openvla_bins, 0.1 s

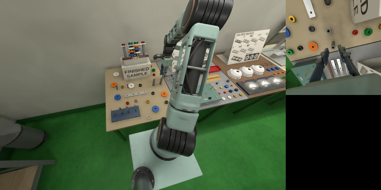R 169 -175 817, 0 57 82, -23 -80 55, 38. Base. Camera 704, 0 -56 -83

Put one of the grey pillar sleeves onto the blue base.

128 132 135 128 128 128 70 128 128 128
